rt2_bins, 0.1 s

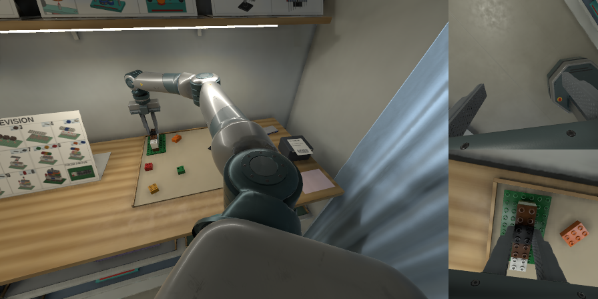R 646 -638 85, 1 1 -100, -83 -55 -2, 31. L 494 491 424, 0 0 -100, 0 -100 0, 128. Base. Head -72 41. Camera 78 -78 579, 23 -72 -66, -95 -30 0

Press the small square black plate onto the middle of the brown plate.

0 129 129 133 128 127 128 213 128 128 128 128 128 128 0 128 128 128 128 128
